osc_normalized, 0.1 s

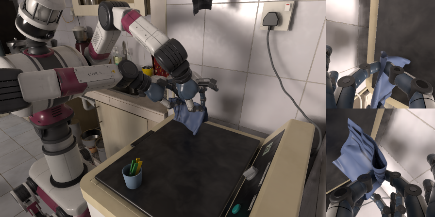R 600 246 132, 44 71 -54, -38 70 61, 0, tips 0 -12 146, 23 77 145, 0 6 148, -23 78 145. L 695 241 134, 18 53 -83, 2 -85 -53, 0, tips 0 11 144, 23 -80 144, 0 -6 146, -23 -78 145. Camera 988 -352 459, -55 70 -46, 80 60 -3

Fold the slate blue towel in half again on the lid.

[0.000, -0.007, -0.033, 0.000, 0.000, 0.000, 1.00, 0.000, 0.000, 0.000, 0.000, 0.000, 0.000, 0.000, 0.000, 0.000, 0.000, 0.000, 0.000, -0.008, -0.011, 0.007, 0.012, -0.017, 0.000, 1.00, 0.000, 0.000, 0.000, 0.000, 0.000, 0.000, 0.000, 0.000, 0.000, 0.000, 0.000, 0.000]
